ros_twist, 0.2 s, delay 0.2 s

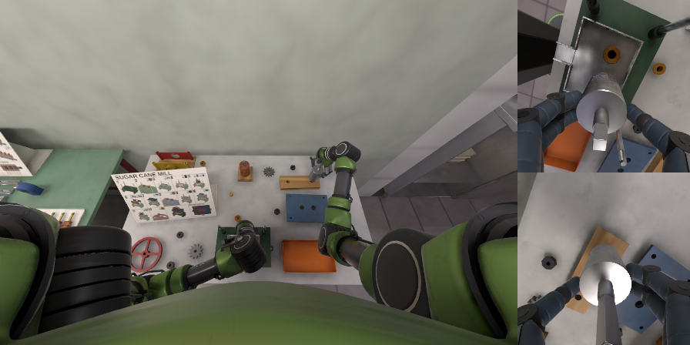R 575 -311 160, 0 0 -100, -81 -59 0, 48, tips 0 -32 144, 12 33 146, -12 33 147. L 217 42 217, -1 -1 -100, 97 26 -1, 48, tips 0 32 145, 12 -33 146, -12 -34 146. Base. Head 0 60. Camera 101 -1 954, 50 0 -87, 0 -100 0

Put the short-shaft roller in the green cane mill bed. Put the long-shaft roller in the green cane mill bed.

right_twist: {linear: {x: 0.000, y: 0.000, z: 0.000}, angular: {x: 0.00, y: 0.00, z: 0.00}}
right_gripper: {position: 0.033}
right_thumb: {thumb_x: 0.000, thumb_y: 0.000, thumb_z: 0.000}
right_index: {index_x: 0.000, index_y: 0.000, index_z: 0.000}
right_middle: {middle_x: 0.000, middle_y: 0.000, middle_z: 0.000}
left_twist: {linear: {x: -0.002, y: -0.001, z: -0.008}, angular: {x: 0.00, y: 0.00, z: 0.00}}
left_gripper: {position: 0.034}
left_thumb: {thumb_x: 0.000, thumb_y: 0.000, thumb_z: 0.000}
left_index: {index_x: 0.000, index_y: 0.000, index_z: 0.000}
left_middle: {middle_x: 0.000, middle_y: 0.000, middle_z: 0.000}
cmd_vel: {linear: {x: 0.000, y: 0.000}, angular: {z: 0.00}}
head: {pan: 0.00, tilt: 0.00}
